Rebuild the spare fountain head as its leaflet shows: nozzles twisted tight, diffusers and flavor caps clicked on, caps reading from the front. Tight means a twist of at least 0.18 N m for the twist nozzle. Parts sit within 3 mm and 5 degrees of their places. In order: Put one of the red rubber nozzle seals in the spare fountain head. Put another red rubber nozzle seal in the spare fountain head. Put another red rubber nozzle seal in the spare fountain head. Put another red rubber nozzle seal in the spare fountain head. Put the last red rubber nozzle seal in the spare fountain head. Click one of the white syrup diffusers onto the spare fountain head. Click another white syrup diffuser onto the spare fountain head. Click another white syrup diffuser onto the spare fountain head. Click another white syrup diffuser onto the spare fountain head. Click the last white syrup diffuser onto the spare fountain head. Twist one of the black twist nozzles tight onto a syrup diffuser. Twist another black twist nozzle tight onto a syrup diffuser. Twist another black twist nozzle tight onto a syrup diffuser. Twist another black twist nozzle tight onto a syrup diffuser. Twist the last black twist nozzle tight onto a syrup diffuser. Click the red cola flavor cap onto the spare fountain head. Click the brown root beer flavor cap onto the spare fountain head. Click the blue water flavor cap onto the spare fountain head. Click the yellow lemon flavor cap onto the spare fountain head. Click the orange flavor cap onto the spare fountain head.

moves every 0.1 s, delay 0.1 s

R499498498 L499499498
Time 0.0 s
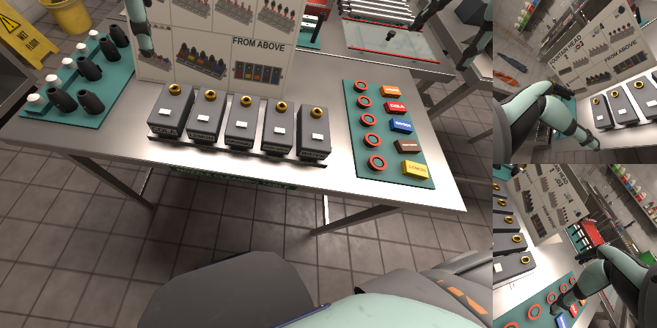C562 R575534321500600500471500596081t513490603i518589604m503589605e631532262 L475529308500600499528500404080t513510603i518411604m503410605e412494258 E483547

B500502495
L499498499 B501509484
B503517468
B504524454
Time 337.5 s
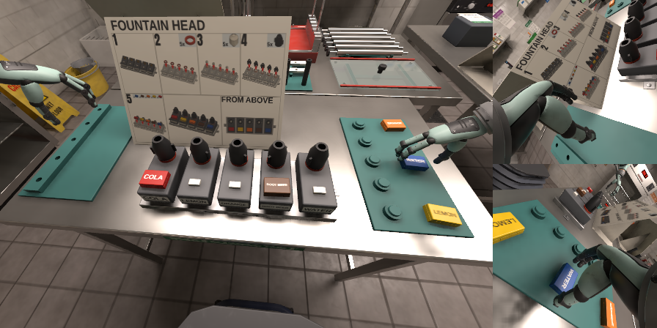C554 R603592319500600500401500517069t512498605i518580605m504580605e629553246 L406562332501600500435500424063t513499605i518423606m504423605e370534247 E505537

R500502499
R500500499
hold
hold
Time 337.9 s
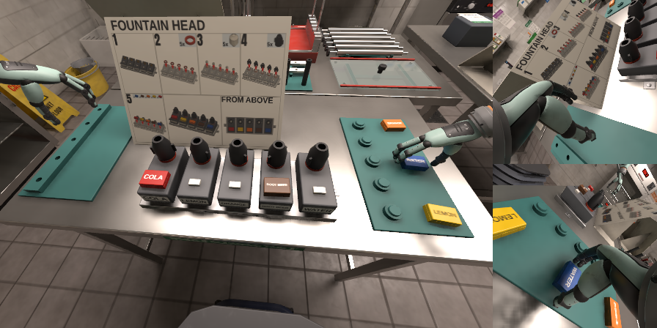C554 R603594319500600500402500517069t512498605i518580605m504580605e629554246 L406562332501600500435500424063t513499605i518423606m504423605e370534247 E505537

Rt500503500i500497500m500497500
R500499499t500508500i500491500m500491500
Rt500512500i500488500m500488500
Rt500511500i500489500m500488500
Rt500504500i500495500m500495500
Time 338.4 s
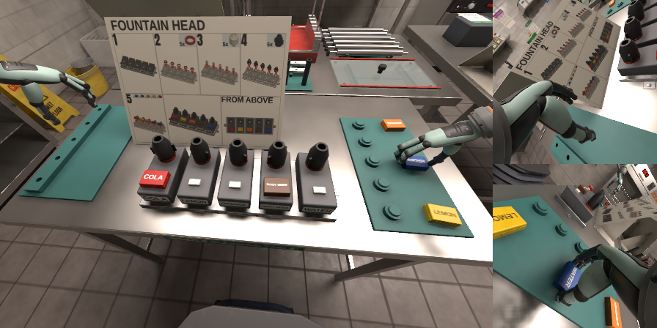C554 R603594319500600500402500517050t512507605i518569605m504570605e629554246 L406562332501600500435500424063t513499605i518423606m504423605e370534247 E505537

Rt500499500i500499500m499500500
Rt501516498i500490499m500496499
R500497499t502533493i499480496m500490498
R500489498t504544486i499473493m500485496
R498479498t504541487i499473493
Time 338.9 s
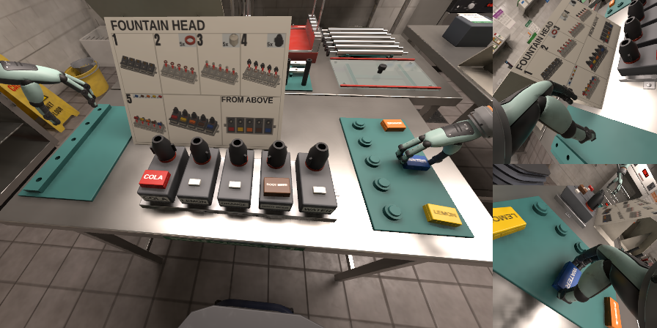C554 R603592319500600500401500517046t512510604i517568605m503569605e629553245 L406562332501600500435500424063t513499605i518423606m504423605e370534247 E505537

R488475495t504543485i500470491m500482495
R477475490500499500500t504541486i500471492m501483496
R466479486t503536489i499474494m501485497
R458484484500498500500t503530493i498480496m500489498
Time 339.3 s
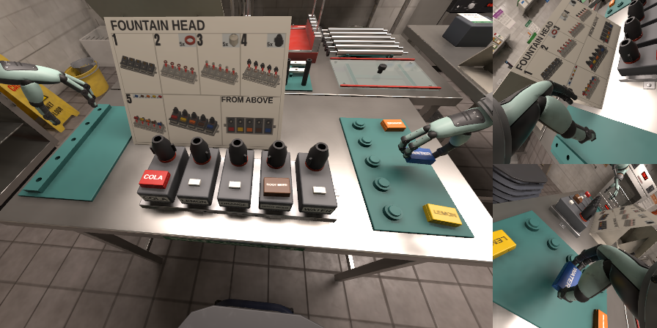C554 R593583316501600500401500516046t512509605i519567605m504568605e630548244 L406562332501600500435500424063t513499605i518423606m504423605e370534247 E505537

R454488482t502522497i499485498m500492499
R453491482500498501500t502516498i500489499m500494499
R453492482500498501500t501512499i500491499m500495499
R452492482500498501500t501510499i500494499m500496499
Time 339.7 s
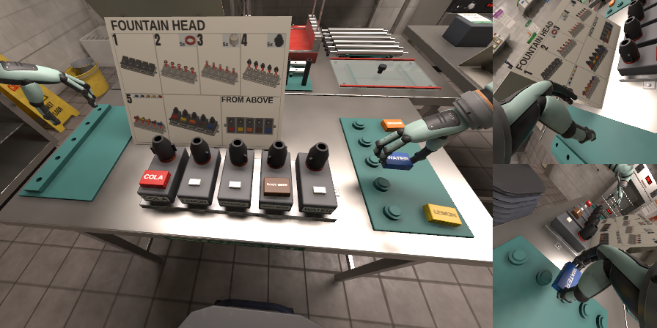C554 R573579308501600501401501514047t513508605i518568605m503568605e630547245 L406562332501600500435500424063t513499605i518423606m504423605e370534247 E505537

R452492481500497501500t501515499i499491499m500494499
R452492481t502526495i499484497m500491498
R453492482499498501500t503539489i499475494m500486497
R454493482t504544485i499471492m501484496
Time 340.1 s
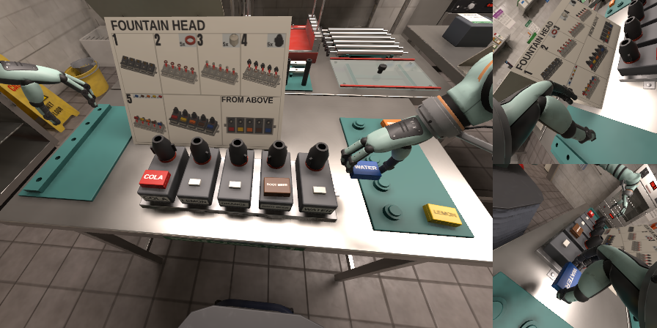C554 R552576301501600500401501510046t513509605i517567605m503568605e627548252 L406562332501600500435500424063t513499605i518423606m504423605e371534247 E505537

R458495484500498502500
R465497486t503541486i500472492
R476500490t502536490i501476494m500487497
R486503493t501529493i501480496m500489498
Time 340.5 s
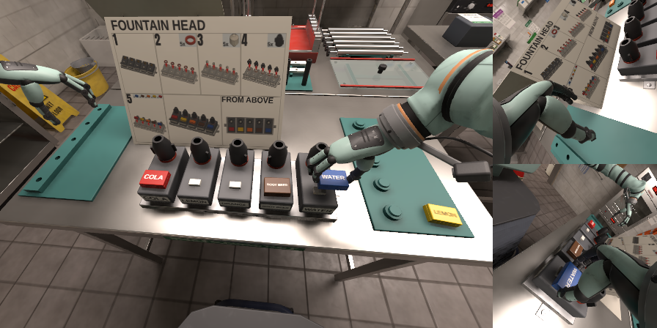C554 R537575295500600500400500509046t513509605i518567605m504568605e622549260 L406562332501600500435500424063t513499605i518423606m504423605e371534247 E505537

R494503496t501521497i499486498m500492499
R499503498t501516498i499489499m500494499
R500502499t501512499i499492499m500495499
R500501499t500510499i500494499m500496499
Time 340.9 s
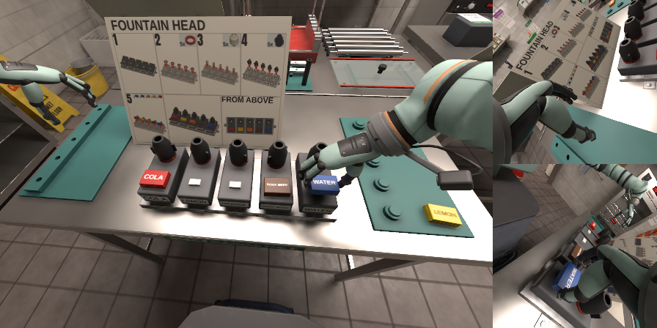C554 R535577294500600500400500509047t512508605i518567605m504568606e621550261 L406562332501600500435500424063t513499605i518423606m504423605e371534247 E505537

Rt501514499i500491499m500494499
Rt501524496i500485498m500491498
Rt503537490i499476495m500487497
Rt504545485i499471492m500484496
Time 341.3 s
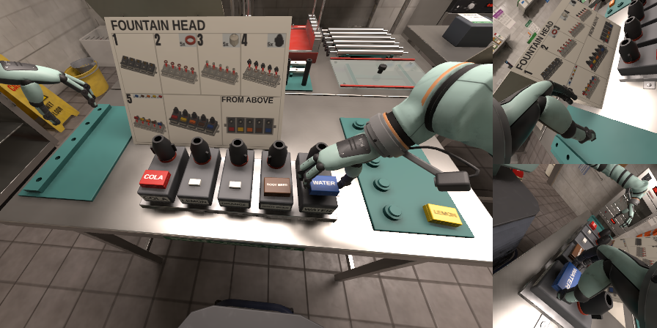C554 R535577294500600500400500509046t512508604i518567605m504568605e621551261 L406562332501600500435500424063t513499605i518423606m504423605e371534247 E505537

R501499499i499472492
R500500499t504541487i499473493
R499502498500501500500t504537490i499477494m500487497
R500505498t503530493i499481496m500489497
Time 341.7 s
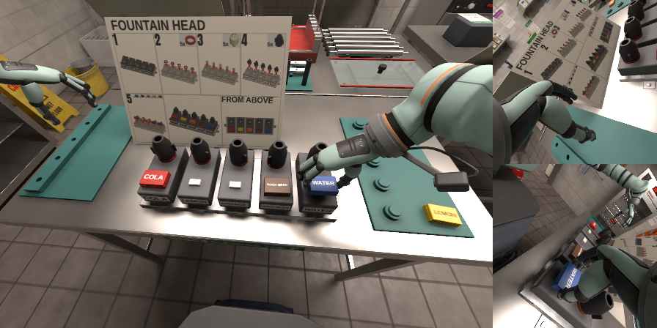C554 R535578294500600500400500509046t512509605i517567605m503567605e621551261 L406562332501600500435500424063t513499605i518423606m504423605e371534247 E505537

R501507499t502521497i500486498m500492499
R501507499t501516498i500490499m501494499
R500506499t500513499i500492499m501495499
R500505499t500510499i500494499m500496499
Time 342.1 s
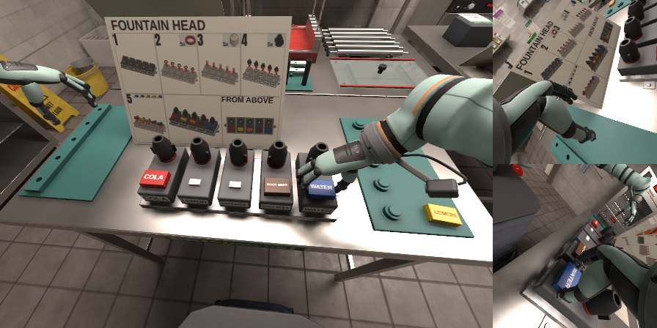C554 R535581294500600500400500509047t513508605i518567605m504567605e621553261 L406562332501600500435500424063t513499605i518423606m504423605e371534247 E505537

R501507499t500514499i500492499m500495499
Rt501525496i500486498m500492499
R501503500t503539489i500476494m500487497
R501498500t504546484i499471492m500484496
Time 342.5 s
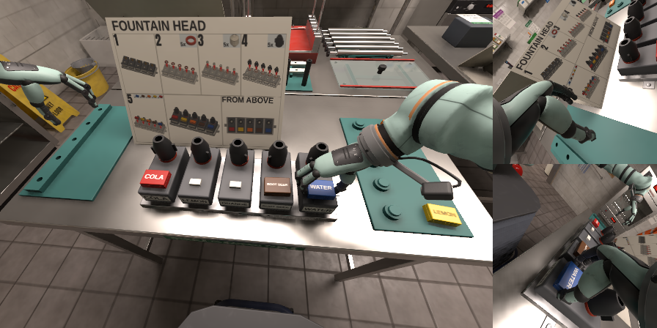C554 R535582294500600500400500509046t513508604i518567605m503567605e621554261 L406562332501600500435500424063t513499605i518423606m504423605e371534247 E505537

R501494500
R501494499t503543486i499473492m501485496
Rt503538489i500475494m501486497
Rt502531493i500480496m501489498
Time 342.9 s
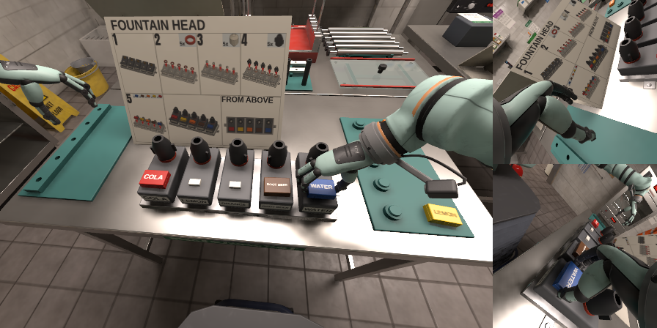C554 R535581294500600500400500509046t512509604i518567605m504567605e621553261 L406562332501600500435500424063t513499605i518423606m504423605e371534247 E505537

Rt501523496i499486497m500492498
Rt501517498i499489499m500494499
Rt501513499i499492499m500495499
R500498499t501509500i500494500m500496500
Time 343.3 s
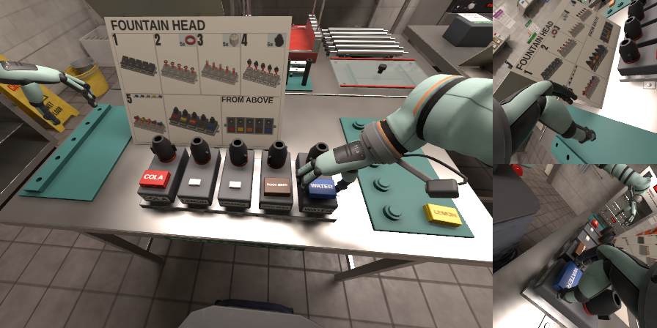C554 R535581294500600500400500509047t512508604i518567605m504568605e621552261 L406562332501600500435500424063t513499605i518423606m504423605e371534247 E505537

R500495499t501513499i500493499m500495499
R501491499t501522497i500487498m500493498
R501491499t503535491i499478495m500488497
R501494499t504545485i499472492m500484496
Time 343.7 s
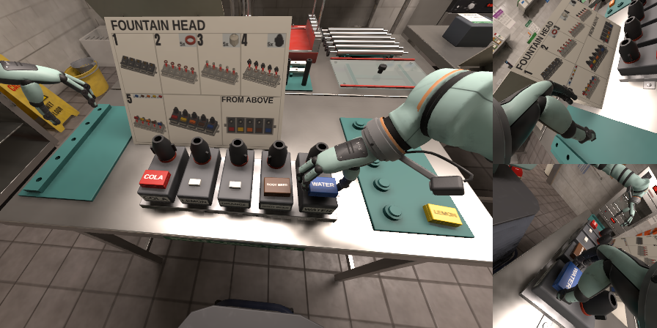C554 R535578294500600500400500509047t512508605i518567605m504567605e621551261 L406562332501600500435500424063t513499605i518423606m504423605e371534247 E505537

R501496499t504545484i499471492m500484496
Rt504543486i499472492
R500498499t504538488i499475493m500486496
Rt503532492i499479495m500488497
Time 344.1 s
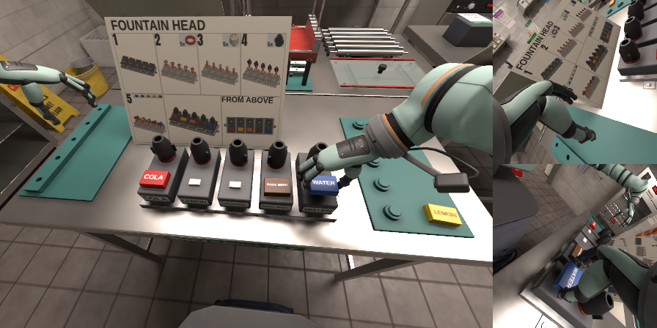C554 R535577294500600500400500509046t512509605i518567605m503568605e621551261 L406562332501600500435500424063t513499605i518423606m504423605e371534247 E505537

Rt502524495i499485497m500491498
Rt501517498i499489499m500493499
Rt501513499i500492499m500495499
Rt501511499i500493499m500496499
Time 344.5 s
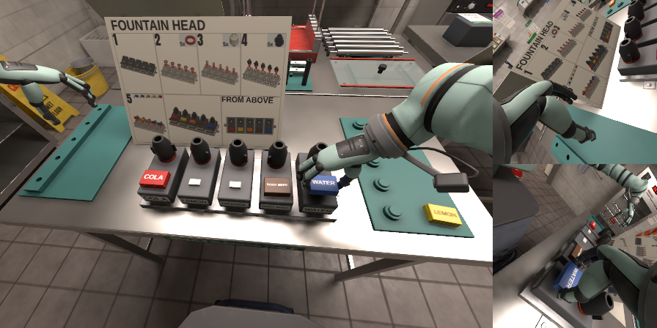C554 R535577294500600500400500509047t512507604i518567605m503568605e621550261 L406562332501600500435500424063t513499605i518423606m504423605e371534247 E505537

Rt501512499
R501500499t502520498i500489499m501493499
R502502499t502532493i499480496m501489497
R501504499t504545485i499472492m501484496
R501506499i499471492
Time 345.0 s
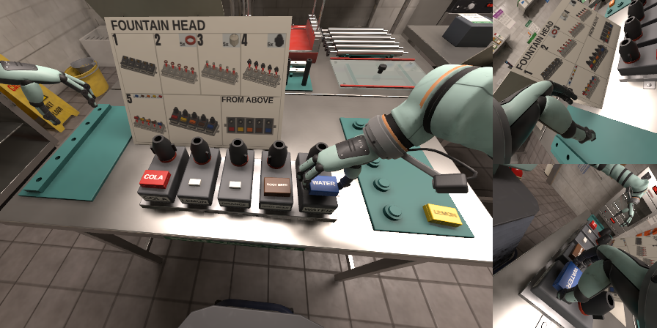C554 R535578294500600500400500509046t512508604i518567605m504567605e621551261 L406562332501600500435500424063t513499605i518423606m504423605e371534247 E505537

R501506499t504543486i500472492
R500506499t504539488i500474493m500485496
R500507499t503534491i499478495m500488497
R501506499t502526495i499483497m500490498
